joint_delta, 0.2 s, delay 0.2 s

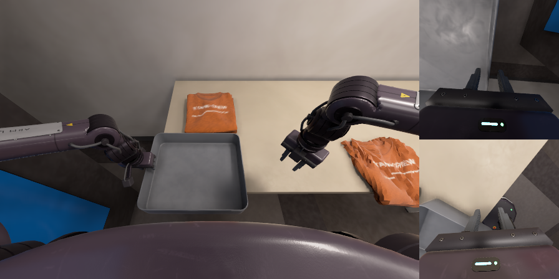R joints 124 69 -128 129 -78 5 17, 362 -283 174, 0 -1 -100, -76 -65 1, 40. L joints 100 65 -124 124 -60 -18 -36, 391 260 72, 17 0 -99, 0 100 0, 38. Torso joints 750. Base. Head 0 55. Camera 127 0 655, 57 0 -82, 0 -100 0

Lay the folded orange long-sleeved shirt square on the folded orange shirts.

L477492493485527486487500 B500500500
